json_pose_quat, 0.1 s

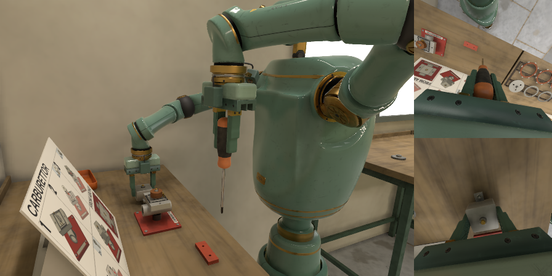R 517 -139 38, -1 0 -100, -98 -18 1, 55. L 369 264 302, 0 1 -100, -34 94 0, 29. Base. Camera 549 777 444, -26 -94 -23, -97 26 3
{"right": {"position": [0.517, -0.139, 0.038], "rotation": [0.003, 0.769, -0.640, -0.002], "gripper": 0.055}, "left": {"position": [0.369, 0.264, 0.302], "rotation": [0.002, -0.175, 0.985, 0.002], "gripper": 0.029}, "base": [0.000, 0.000, 0.000]}

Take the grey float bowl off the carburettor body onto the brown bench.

{"right": {"position": [0.516, -0.138, 0.028], "rotation": [0.001, 0.769, -0.640, 0.000], "gripper": 0.049}, "left": {"gripper": 0.000}}
